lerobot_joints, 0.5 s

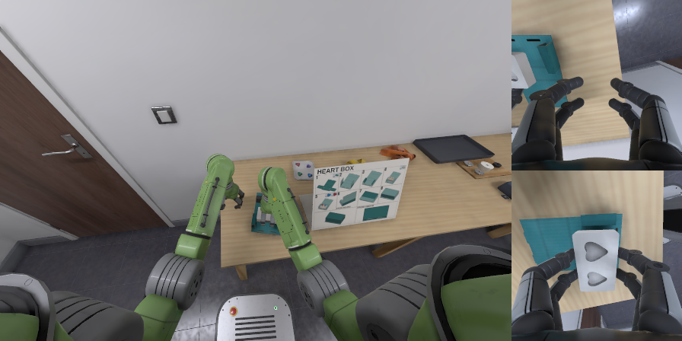R joints -18 -22 66 67 123 143 -27, 443 -79 92, 1 0 -100, -98 20 -1, 53, tips 18 -35 146, 18 34 146, -18 34 147, -18 -34 146. L joints -16 -21 84 43 45 -127 -41, 498 82 121, 8 -2 -100, 21 98 -1, 39, tips 18 27 147, 18 -28 147, -18 -28 147, -18 28 147. Torso joints 733. Base. Head -3 49. Camera 112 -4 777, 65 -4 -76, -6 -100 0
{"right_j1.pos": -18.4, "right_j2.pos": -22.0, "right_j3.pos": 66.3, "right_j4.pos": 66.7, "right_j5.pos": 123.1, "right_j6.pos": 143.5, "right_j7.pos": -26.8, "right_grip.pos": 42, "right_thumb_x.pos": 18.4, "right_thumb_y.pos": -34.5, "right_thumb_z.pos": 146.1, "right_index_x.pos": 18.4, "right_index_y.pos": 34.3, "right_index_z.pos": 146.3, "right_middle_x.pos": -18.4, "right_middle_y.pos": 34.4, "right_middle_z.pos": 146.5, "right_ring_x.pos": -18.4, "right_ring_y.pos": -34.4, "right_ring_z.pos": 146.4, "left_j1.pos": -15.5, "left_j2.pos": -20.6, "left_j3.pos": 84.4, "left_j4.pos": 42.9, "left_j5.pos": 45.2, "left_j6.pos": -127.2, "left_j7.pos": -41.1, "left_grip.pos": 31, "left_thumb_x.pos": 17.9, "left_thumb_y.pos": 27.4, "left_thumb_z.pos": 146.6, "left_index_x.pos": 18.4, "left_index_y.pos": -27.6, "left_index_z.pos": 146.9, "left_middle_x.pos": -18.4, "left_middle_y.pos": -27.9, "left_middle_z.pos": 146.5, "left_ring_x.pos": -18.4, "left_ring_y.pos": 27.8, "left_ring_z.pos": 146.7, "t1.pos": 733.2, "forward.pos": 0.0, "left.pos": 0.0, "turn_left.pos": 0.0, "pan.pos": -3.4, "tilt.pos": 49.2}

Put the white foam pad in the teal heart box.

{"right_j1.pos": -18.4, "right_j2.pos": -21.6, "right_j3.pos": 64.7, "right_j4.pos": 67.1, "right_j5.pos": 124.1, "right_j6.pos": 142.3, "right_j7.pos": -25.8, "right_grip.pos": 30, "right_thumb_x.pos": 18.4, "right_thumb_y.pos": -24.3, "right_thumb_z.pos": 143.9, "right_index_x.pos": 18.4, "right_index_y.pos": 17.4, "right_index_z.pos": 142.9, "right_middle_x.pos": -18.4, "right_middle_y.pos": 18.6, "right_middle_z.pos": 143.1, "right_ring_x.pos": -18.4, "right_ring_y.pos": -18.2, "right_ring_z.pos": 142.9, "left_j1.pos": -15.6, "left_j2.pos": -20.5, "left_j3.pos": 84.3, "left_j4.pos": 42.9, "left_j5.pos": 44.9, "left_j6.pos": -127.3, "left_j7.pos": -40.9, "left_grip.pos": 31, "left_thumb_x.pos": 17.9, "left_thumb_y.pos": 27.4, "left_thumb_z.pos": 146.6, "left_index_x.pos": 18.4, "left_index_y.pos": -27.5, "left_index_z.pos": 147.0, "left_middle_x.pos": -18.4, "left_middle_y.pos": -27.4, "left_middle_z.pos": 146.7, "left_ring_x.pos": -18.4, "left_ring_y.pos": 28.1, "left_ring_z.pos": 146.8, "t1.pos": 733.2, "forward.pos": -0.1, "left.pos": 0.1, "turn_left.pos": 0.0, "pan.pos": -3.4, "tilt.pos": 49.2}
